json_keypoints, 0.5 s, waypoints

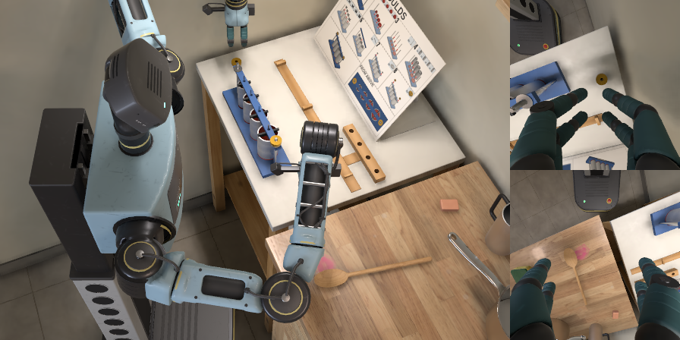R 410 -17 268, 0 0 -100, 0 100 0, 112, tips 19 -66 131, 19 66 131, -19 66 131, -19 -66 131. L 243 576 134, 0 -1 -100, -3 100 -1, 18, tips 18 17 131, 19 -17 131, -19 -18 131, -19 18 131. Base. Camera 276 -747 1550, 1 53 -85, 100 -1 0
{"right": {"points": [410.5, -17.1, 387.9, 410.5, -83.3, 268.0, 410.4, 48.4, 267.7], "thumb": [18.6, -65.8, 131.2], "index": [18.6, 65.7, 131.2], "middle": [-18.6, 65.7, 131.2], "ring": [-18.6, -65.7, 131.2]}, "left": {"points": [242.6, 577.5, 253.6, 242.3, 595.7, 133.4, 243.5, 557.3, 133.8], "thumb": [18.4, 17.2, 131.2], "index": [18.6, -17.5, 130.9], "middle": [-18.6, -18.0, 131.2], "ring": [-18.6, 17.9, 130.9]}, "base": [0.0, 0.0, 0.000]}

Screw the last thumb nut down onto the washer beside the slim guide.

{"right": {"points": [410.8, -17.4, 387.8, 410.8, -83.5, 267.9, 410.7, 48.2, 267.6]}, "left": {"points": [237.9, 592.5, 163.5, 230.9, 610.1, 43.5, 244.8, 574.8, 43.5], "thumb": [18.1, 17.7, 131.5], "index": [18.6, -18.5, 130.9], "middle": [-18.6, -17.6, 131.3], "ring": [-18.6, 18.5, 130.9]}}
